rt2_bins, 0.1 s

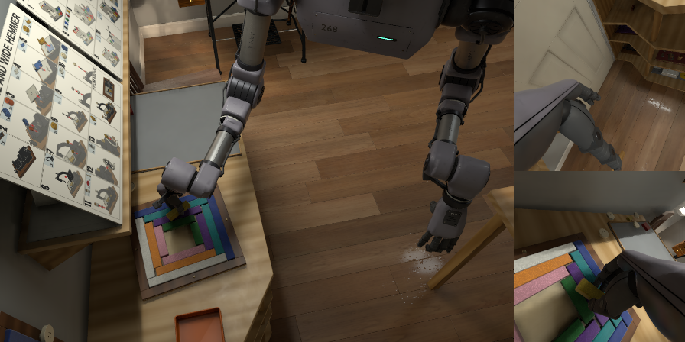R 370 -397 867, 11 22 -97, -44 -86 -25, 21, tips 15 27 125, 22 64 126, 5 63 126, -12 41 60, -27 39 54. L 224 299 915, -38 0 -92, -92 -1 38, 96, tips 15 12 123, 26 -105 124, 5 -106 125, -16 -106 122, -40 -102 103. Base. Camera 823 38 1881, -53 -20 -82, -33 94 -3

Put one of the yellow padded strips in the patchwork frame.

0 133 130 128 129 127 122 238 128 128 128 128 128 128 128 128 128 128 128 128 128 128 128 128 128 128 128 128 128 0 128 128 128 128 128 128 128 128 128 128 128 128 128 128 128 128 128 128
